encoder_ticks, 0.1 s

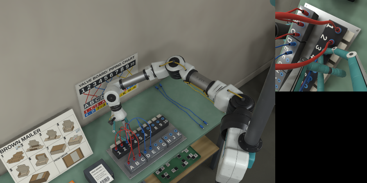R joints 89 35 -113 64 -60 79 -123, 555 -151 90, -32 22 -92, 75 -54 -39, 35, tips 0 54 154, 9 4 200, -9 4 201. Torso joints 403. Base. Camera 153 752 1565, 23 -63 -74, -95 -32 -2
3063,2444,762,2779,1365,2950,654,35,0,54,154,9,4,200,-9,4,201,403,0,0,2048

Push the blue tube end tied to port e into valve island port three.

3062,2444,762,2779,1365,2950,654,21,0,54,154,3,4,198,1,2,197,403,0,0,2048
